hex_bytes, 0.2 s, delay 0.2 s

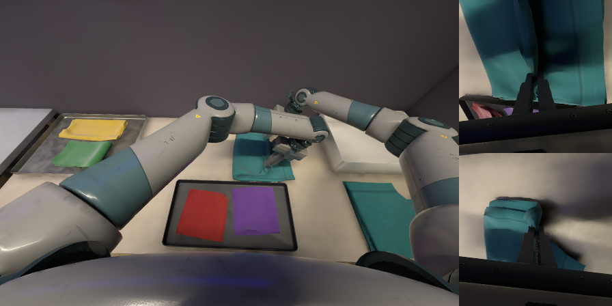R 188 637 544, -42 91 2, 90 42 -10, 6. L 170 636 373, -42 91 2, 90 42 -11, 9. Base. Camera 675, 0 83 56, 100 0 0

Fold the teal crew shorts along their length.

80A85E8047518127FCCDE8088548037518127FDCE3800800800
